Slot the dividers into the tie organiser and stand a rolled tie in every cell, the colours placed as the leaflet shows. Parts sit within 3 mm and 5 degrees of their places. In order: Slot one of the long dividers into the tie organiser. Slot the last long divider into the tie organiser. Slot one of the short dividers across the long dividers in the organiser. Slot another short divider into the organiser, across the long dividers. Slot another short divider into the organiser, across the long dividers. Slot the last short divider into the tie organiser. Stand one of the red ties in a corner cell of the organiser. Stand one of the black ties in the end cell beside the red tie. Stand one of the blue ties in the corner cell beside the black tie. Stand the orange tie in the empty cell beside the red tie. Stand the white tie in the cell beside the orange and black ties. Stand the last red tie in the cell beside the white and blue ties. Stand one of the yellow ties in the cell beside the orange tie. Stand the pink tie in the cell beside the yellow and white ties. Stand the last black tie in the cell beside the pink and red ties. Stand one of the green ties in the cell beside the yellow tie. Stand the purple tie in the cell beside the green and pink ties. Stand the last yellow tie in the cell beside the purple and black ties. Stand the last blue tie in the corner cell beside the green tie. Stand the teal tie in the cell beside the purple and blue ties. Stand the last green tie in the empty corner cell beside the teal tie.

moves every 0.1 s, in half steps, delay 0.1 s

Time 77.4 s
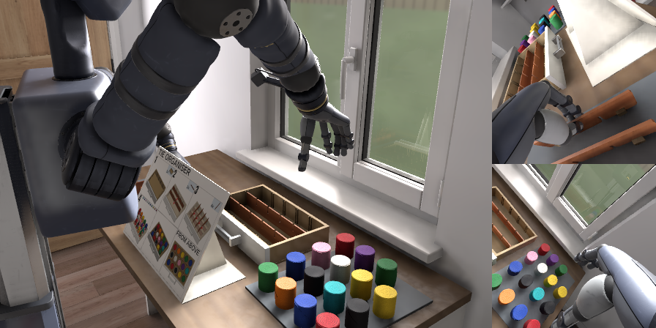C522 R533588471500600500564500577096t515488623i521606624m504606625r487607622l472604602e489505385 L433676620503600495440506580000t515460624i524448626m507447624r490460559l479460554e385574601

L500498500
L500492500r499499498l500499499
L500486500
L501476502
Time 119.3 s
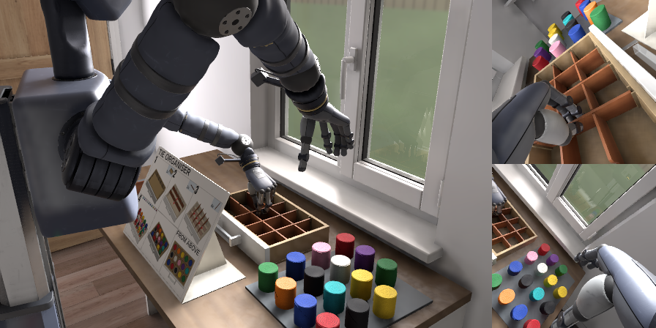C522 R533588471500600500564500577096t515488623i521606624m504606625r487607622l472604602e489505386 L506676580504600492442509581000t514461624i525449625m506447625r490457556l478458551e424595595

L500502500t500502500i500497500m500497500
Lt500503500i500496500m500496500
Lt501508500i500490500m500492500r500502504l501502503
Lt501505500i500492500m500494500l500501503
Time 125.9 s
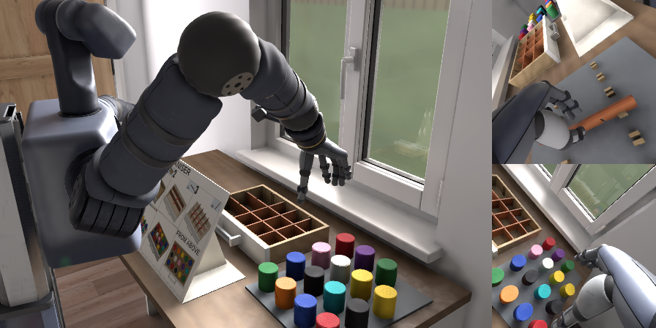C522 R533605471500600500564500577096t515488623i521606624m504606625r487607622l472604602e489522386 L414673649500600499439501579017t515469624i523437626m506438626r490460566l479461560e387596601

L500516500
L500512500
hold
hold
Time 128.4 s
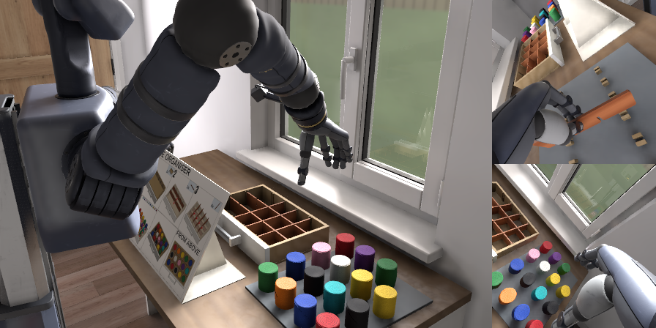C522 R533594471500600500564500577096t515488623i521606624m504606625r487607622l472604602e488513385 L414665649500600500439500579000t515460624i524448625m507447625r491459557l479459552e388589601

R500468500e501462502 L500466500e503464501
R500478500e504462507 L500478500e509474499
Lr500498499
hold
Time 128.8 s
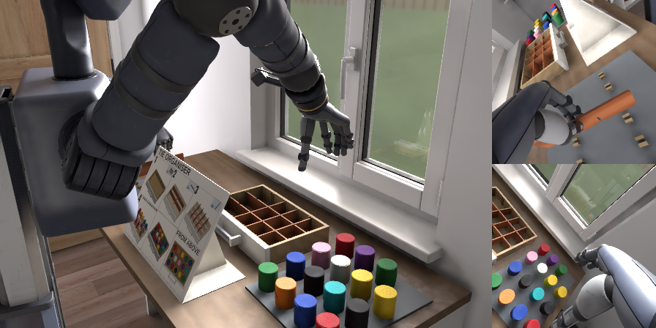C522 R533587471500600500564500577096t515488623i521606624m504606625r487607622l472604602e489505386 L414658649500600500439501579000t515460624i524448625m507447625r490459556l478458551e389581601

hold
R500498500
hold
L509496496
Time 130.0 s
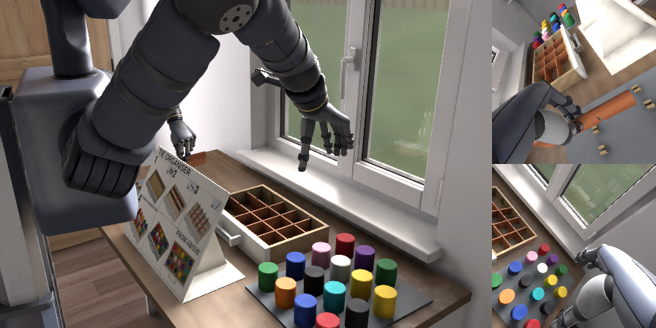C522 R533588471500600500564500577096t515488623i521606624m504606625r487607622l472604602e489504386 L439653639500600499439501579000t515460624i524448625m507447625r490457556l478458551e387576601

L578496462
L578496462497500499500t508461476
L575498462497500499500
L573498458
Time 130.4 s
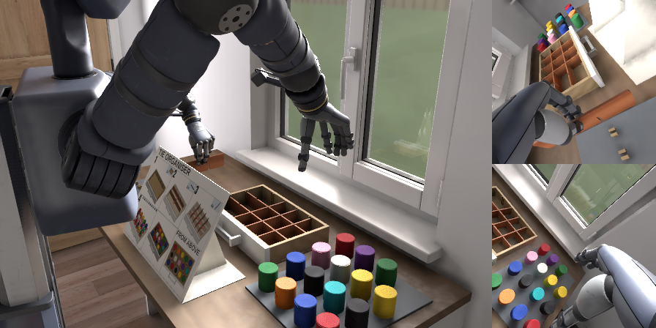C522 R533588471500600500564500577096t515488623i521606624m504606625r487607622l472604602e489504386 L456653630500600498440502580000t515460624i524448625m507447625r490457556l478458551e392578602

L571498455498500497500
L570500450e530506502
L569502444497502499500e532504500
L566502441497502499500
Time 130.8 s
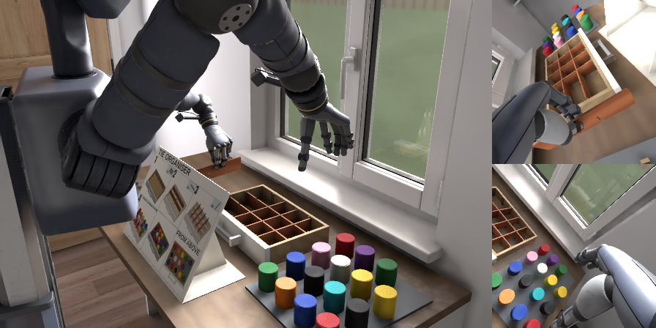C522 R533587471500600500564500577096t515488623i521606624m504606625r487607622l472604602e489504386 L472653620501600496440504580000t516460624i524448626m507447625r490457556l478458551e398580602

L565502439496500498500
L565502439496500498500
L561506440496502498500
L556512440
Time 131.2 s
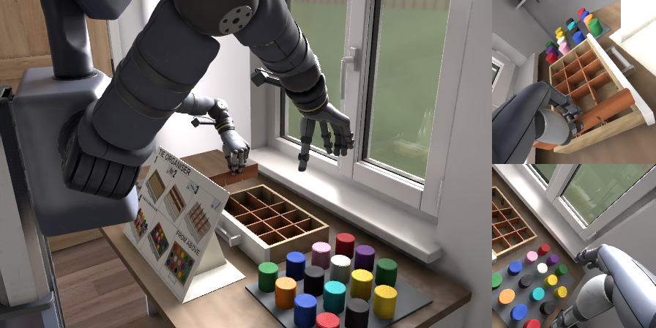C522 R533588471500600500564500577096t515488623i521606624m504606625r487607622l472604602e489505386 L486653606502600493441506581000t516460624i524448626m507447625r490457556l478458551e405583601

L545520446
L534524453
L520530469e520510494
L510528483
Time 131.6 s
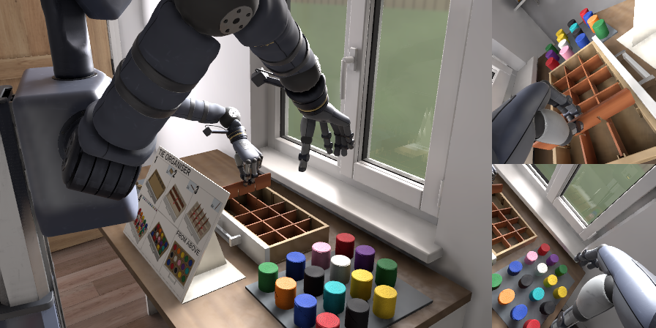C522 R533588471500600500564500577096t515488623i521606624m504606625r487607622l472604602e489505386 L496658595502600493442507581000t516460624i524448626m507447625r490457556l478458551e412586600

hold
hold
hold
hold
L500502500500502500500
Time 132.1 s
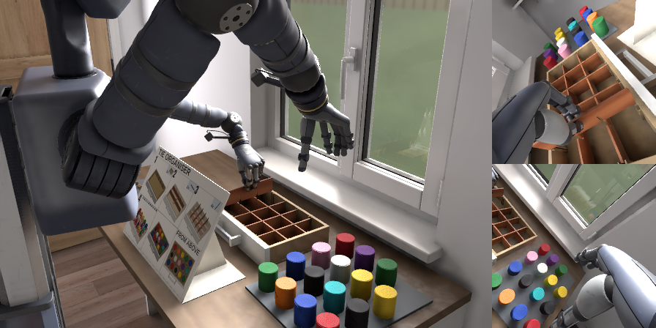C522 R533588471500600500564500577096t515488623i521606624m504606625r487607622l472604602e489504386 L497661594502600493441507581000t516460624i524448626m507447625r490457556l478458551e414587599

L498504501499506498500
L498504504496508498500
L498504504496508498500
hold
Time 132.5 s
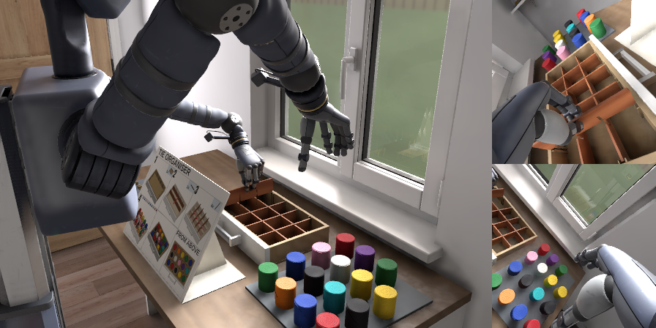C522 R533588471500600500564500577096t515488623i521606624m504606625r487607622l472604602e489504386 L496661594503600491445509583000t516460624i524448626m507447625r490457556l478458551e415588599

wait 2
L500500500
hold
L502502499503500501500
L501502497
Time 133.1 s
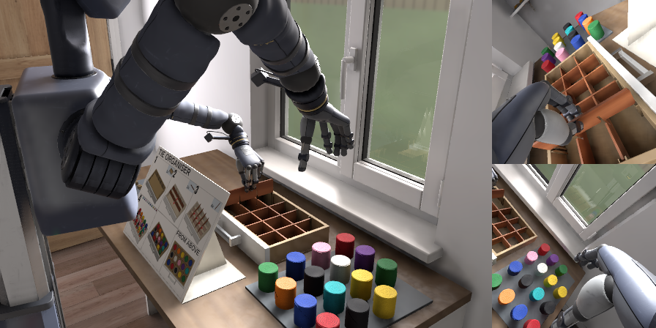C522 R533588471500600500564500577096t515488623i521606624m504606625r487607622l472604602e489504386 L496662595504599490446510584000t516460624i524448626m507447625r490457556l478458551e415589599

L499504498
L498506501
L500510500
L500514500
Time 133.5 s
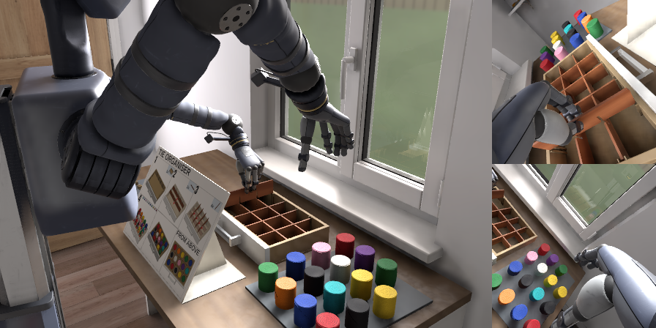C522 R533588471500600500564500577096t515488623i521606624m504606625r487607622l472604602e489504386 L496663594503600492446509584000t516460624i524448626m507447625r490457556l478458551e415589598

L500514500t507462477
L500512500
L500514500
L501516502
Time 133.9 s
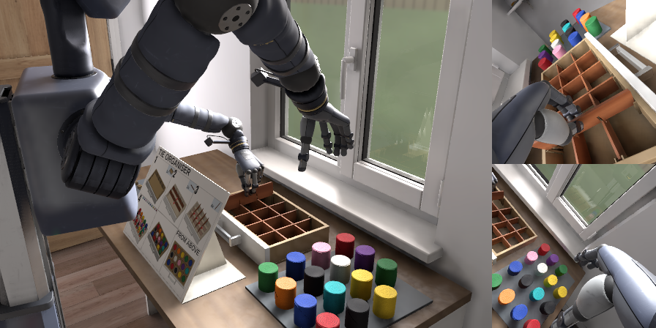C522 R532587471500600500564500577096t515488623i521606624m504606625r487607622l472604602e489504386 L496666594503600492446509584000t516460624i524448626m507447625r490457556l478458551e416591598

L501516502
L500514500
L500512500
L500512500
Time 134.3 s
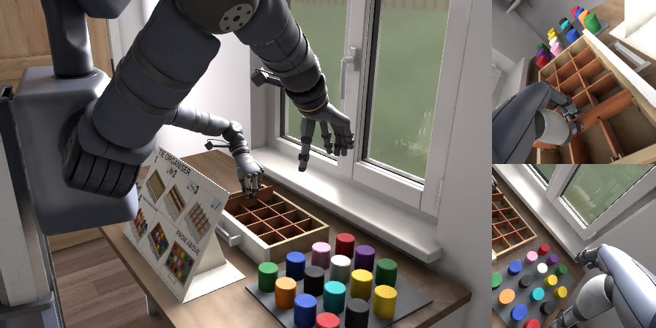C522 R533588471500600500564500577096t515488623i521606624m504606625r487607622l472604602e489504386 L496669595503600492446509584000t516460624i524448626m507447625r490457556l478458551e417592597

L500510500
L500508500
hold
hold
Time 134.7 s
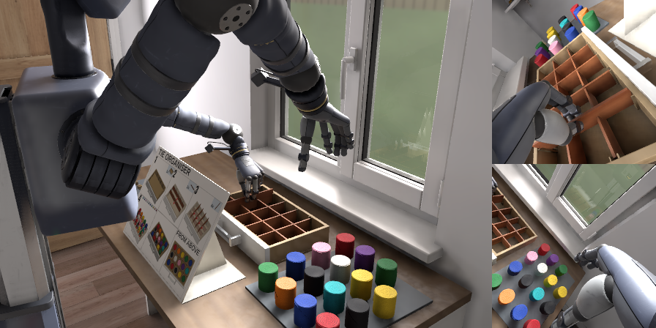C522 R533588471500600500564500577096t515488623i521606624m504606625r487607622l472604602e489504386 L496671594503600492446509584000t516460624i524448626m507447625r490457556l478458551e418594596

hold
L498502501
L498506501
L500510500
L500510500
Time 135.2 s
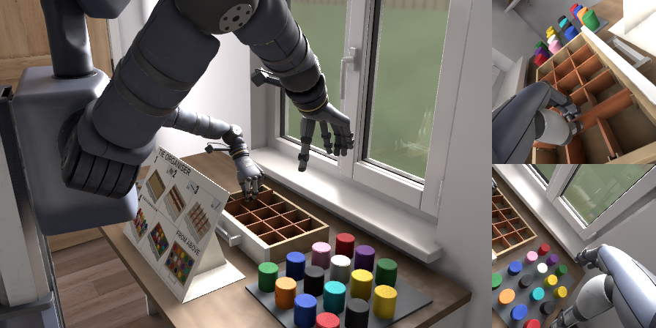C522 R533588471500600500564500577096t515488623i521606624m504606625r487607622l472604602e489504386 L496672594503600492446509584000t516460624i524448626m507447625r490457556l478458551e418594596

L501510502
L501512502
L500512500
L500512500
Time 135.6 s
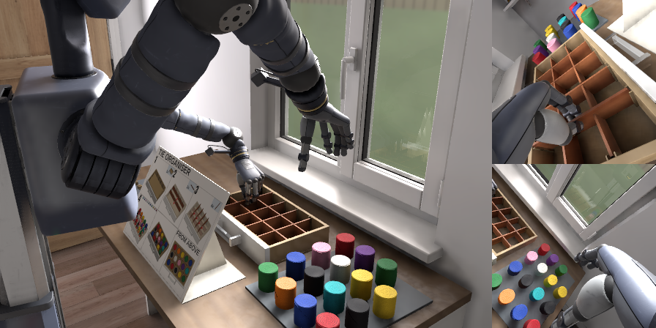C522 R533588471500600500564500577096t515488623i521606624m504606625r487607622l472604602e489504386 L496675595503600492446509584000t516460624i524448626m507447625r490457556l478458551e419595595

L500508500
L500506500
hold
hold
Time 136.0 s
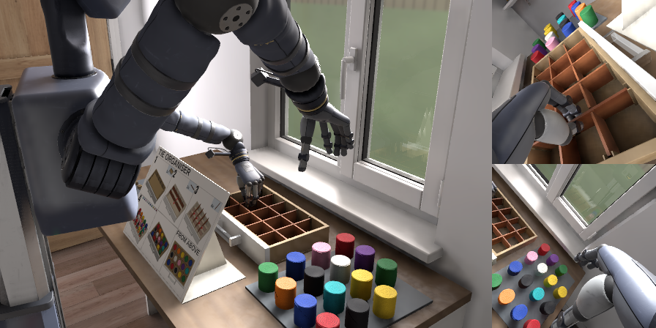C522 R533588471500600500564500577096t515488623i521606624m504606625r487607622l472604602e489504386 L496676595503600492446509584000t516460624i524448626m507447625r490457556l478458551e420596595

hold
Lt504470485i495517492m498516491
Lt501489497i498506498m499506498
Lt500501500i499499500m500499500
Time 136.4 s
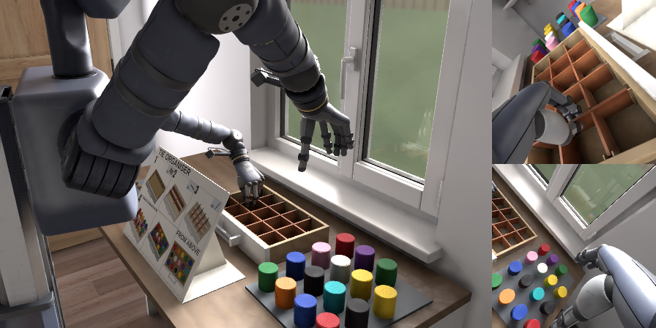C522 R533588471500600500564500577096t515488623i521606624m504606625r487607622l472604602e489504386 L497676595504600492446509584000t516460624i526448626m507447625r490457556l478458551e420596595

Lt500501500i499498500m500498500
Lt500502499i500497499m500497499
L500502500t500503499i500496499m500496499
Lt499508500i499491500m500492500r500502504l500501504
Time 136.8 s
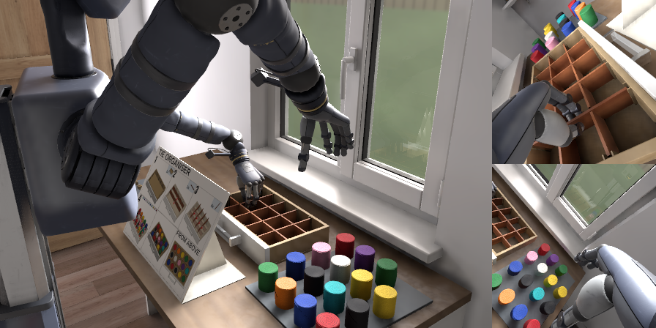C522 R533588471500600500564500577096t515488623i521606624m504606625r487607622l472604602e489504386 L496677595503600492446509584003t516463624i525445625m507444625r490457556l478458551e420597595

Lt499506500i499493500m500494500r500501503l500501503
Lr500502506l501502506
Lt500500501l500500503
Ll500500503
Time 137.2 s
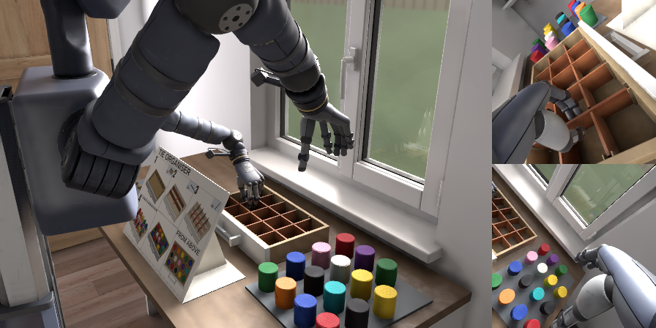C522 R533588471500600500564500577096t515488623i521606624m504606625r487607622l472604602e489504386 L496677595503600492446509584017t515469624i524437625m507438625r490459561l479460556e420597595

Lr500500502l500500502
Lr500500502
Li500501500r500500502
Lr500500502l500500501
Lr500500502
hold
L500496500l501501501
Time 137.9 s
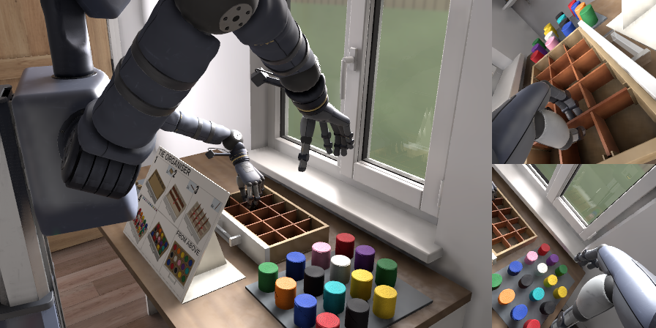C522 R533588471500600500564500577096t515488623i521606624m504606625r487607622l472604602e489504386 L496677595503600492446509584016t515469625i524438625m507437625r490460566l478460559e420597595

L500476500
L498456501e488472515
L493440504
L490432507
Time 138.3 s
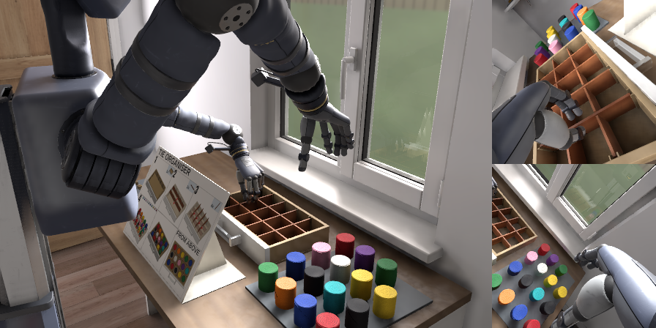C522 R533588471500600500564500577096t515488623i521606624m504606625r487607622l472604602e489504386 L496670595503600492446509584016t515469625i524438625m507437625r490460566l479461560e418593596

L482428512500490500500
L476428518500480500500
L470428523499478498500
L466430525497478499500
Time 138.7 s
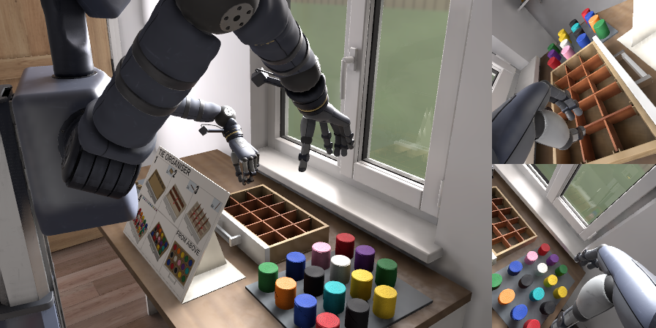C522 R533588471500600500564500577096t515488623i521606624m504606625r487607622l472604602e489504386 L492654598504600493438508578016t515469625i524438625m507437625r490460566l479461560e408585600

L465432526498476501500
L463436527500476500500
L455442530500474500500
L446448531500472500500
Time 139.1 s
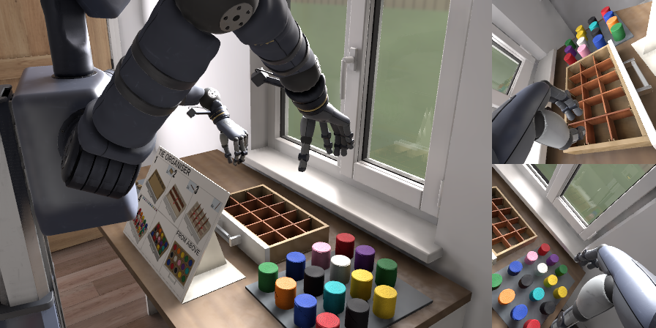C522 R533588471500600500564500577096t515488623i521606624m504606625r487607622l472604602e489504386 L484639604506600493425509566016t515469625i524438625m507437625r490460566l479461560e394576602

L439456534500472500500
L435458536500470500500
L437460535500470500500
L440464536500472500500
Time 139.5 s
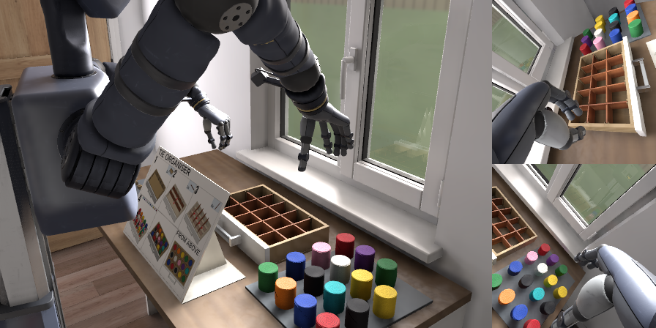C522 R533588471500600500564500577096t515488623i521606624m504606625r487607622l472604602e489504386 L470629612508600495412509547016t515469625i524438625m507437625r490460566l479461560e378567600

L444466538500472500500e441472477
L448466537500472500500
L453468531502476499500
L461474524500484500500
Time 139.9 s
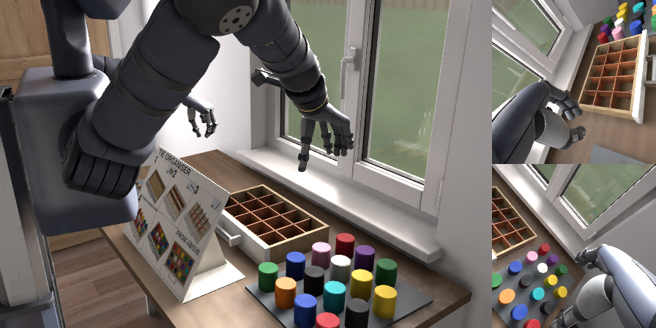C522 R533588471500600500564500577096t515488623i521606624m504606625r487607622l472604602e489505386 L458622620509600497404509527016t515469625i524438625m507437625r490460566l479461560e365560595

L477486513500492500500
L493496504
hold
hold
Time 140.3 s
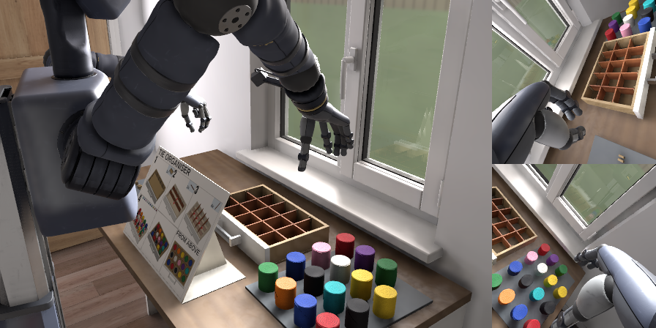C522 R533588471500600500564500577096t515488623i521606624m504606625r487607622l472604602e489504386 L454619623509600498403509522016t515469625i524438625m507437625r490460566l479461560e361557592

L502500499
R499500498 L502500499
R499500496 L504500499 B500500502
L504500499 B500500503
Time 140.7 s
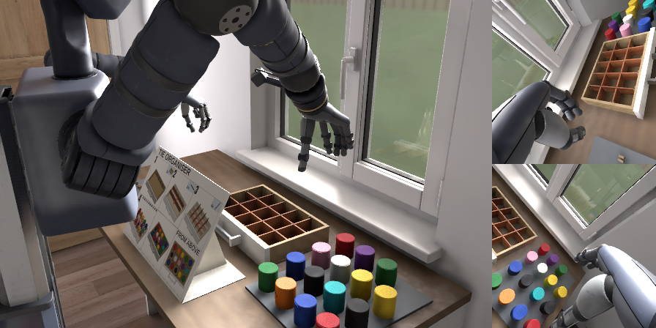C522 R532588471500600500564500577096t515488623i521606624m504606625r487607622l472604602e489504386 L454619623509600498403509522016t515469625i524438625m507437625r490460566l479461560e361557592

R501500497500502500500 L503500498 B500500505
R501500494 L506500498500502500500 B500500507
R500498493 L508500497 B500500508
R501500490500502500500 L512500497500502500500 B500500509
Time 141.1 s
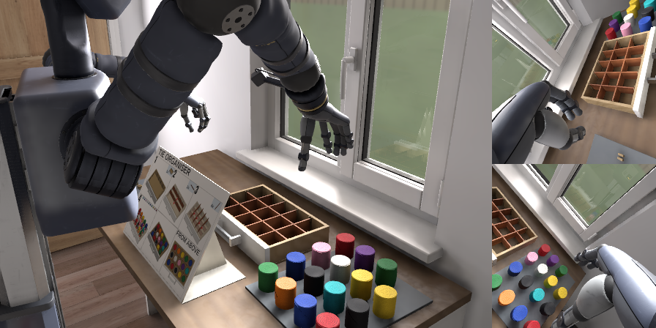C522 R533588472500600500563500578096t515488623i521606624m504606625r487607622l472604602e489504386 L453619623509600498403509521016t515469625i524438625m507437625r490460566l479461560e360557592

R500500486500504500500 L517500494500504500500 B500500510
R501500483500504500500 L521500492500504500500 B500500511
R500500481500504500500 L522498493500504500500 B500500512
R502500480500504500500 L524498493500504500500 B500500514
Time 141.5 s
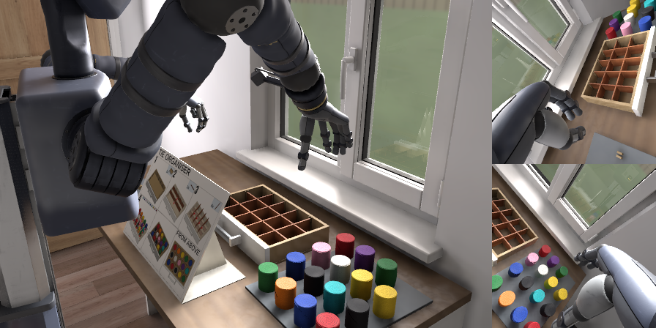C522 R532588473500600500563500578096t515488623i521606624m504606625r487607622l472604602e490505387 L452619623509600498403509520016t515469625i524438625m507437625r490460566l479461560e358559592

R501500478500504500500 L526500494500504500500 B500500515
R502500476500506500500 L532500491500506500500 B500500516
R501500474500506500500 L534500490500506500500 B500500517
R502500471498506501500 L534500488500506500500 B500500518
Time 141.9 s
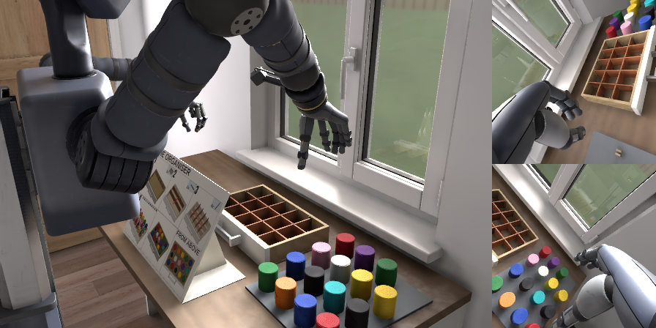C522 R532588474500600500562500578096t515488623i521606624m504606625r487607622l472604602e492505387 L450619624509600498402509520016t515469625i524438625m507437625r490460566l479461560e357561593

R503500471498506501500 L536500487500506500500 B500500518
R501500468500508500500 L541498488500506500500 B500500519
R504500467500508500500 L543498488500508500500 B500500520
R503500465500508500500e483500477 L542500486500508500500 B500500521
